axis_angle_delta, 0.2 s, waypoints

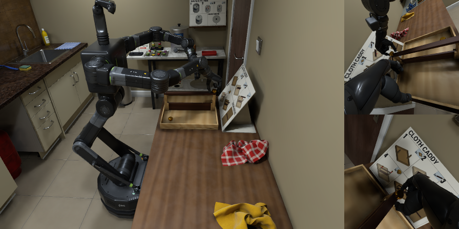R 631 54 162, -1 0 -100, 94 35 -1, 21, tips 15 22 124, 15 73 125, 6 43 74, -10 40 66, -21 39 59. L 499 215 189, 0 0 -100, -54 84 0, 69, tips 15 -5 125, 24 -89 125, 6 -89 125, -10 -41 66, -22 -39 60. Base. Camera 540 -1289 833, -11 84 -54, 99 11 -4

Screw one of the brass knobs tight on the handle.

right position: 0.0 0.2 0.0; rotation: 0.00 -0.01 1.00 22.2; gripper: 2.0; thumb: 0.0 0.0 0.0; index: 0.0 -0.1 0.1; middle: 0.0 0.0 0.0; ring: 0.0 0.0 0.0; little: 0.0 0.0 -0.1
left position: 0.0 0.1 0.0; rotation: 0.31 -0.36 -0.88 0.6; thumb: 0.0 0.0 0.0; index: 0.0 0.0 0.0; middle: 0.0 0.0 0.0; ring: 0.0 0.0 -0.1; little: 0.0 0.0 -0.1
base: 0.0 0.0 0.0
